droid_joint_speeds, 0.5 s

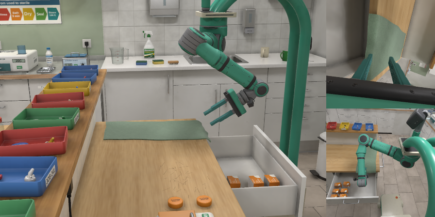R joints -61 101 -124 123 -94 114 95, 153 405 938, 85 -2 -53, 53 -1 85, 51. Camera 502 2066 1507, -7 -95 -29, -100 8 -1

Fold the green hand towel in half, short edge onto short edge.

[-0.48, -0.08, -0.52, -0.27, 0.09, -0.19, 0.16, 0.60]
